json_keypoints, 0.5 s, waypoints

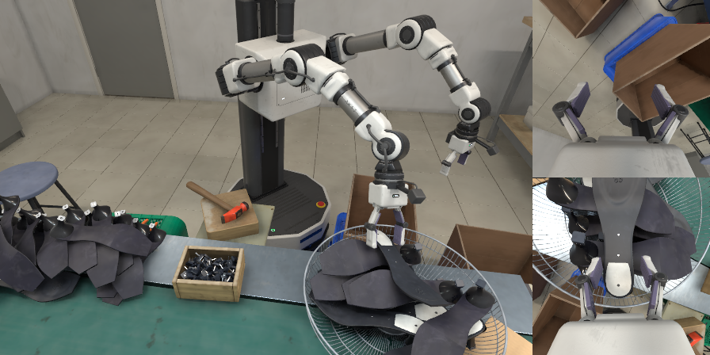R 804 -287 124, 39 -32 -86, -33 -93 19, 63. L 680 248 27, 0 0 -100, 0 -100 0, 96. Camera 1089 -813 716, -66 45 -60, 58 81 -2
{"right": {"points": [757.1, -249.0, 227.4, 818.0, -249.0, 116.0, 791.0, -325.4, 131.8]}, "left": {"points": [679.8, 247.9, 147.4, 679.9, 190.1, 27.3, 679.8, 306.1, 27.5]}}

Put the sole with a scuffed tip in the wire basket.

{"right": {"points": [742.6, -250.4, 274.4, 802.2, -235.1, 159.4, 770.8, -331.2, 176.0]}, "left": {"points": [679.9, 247.8, 147.2, 680.1, 190.0, 27.1, 680.0, 306.0, 27.3]}}
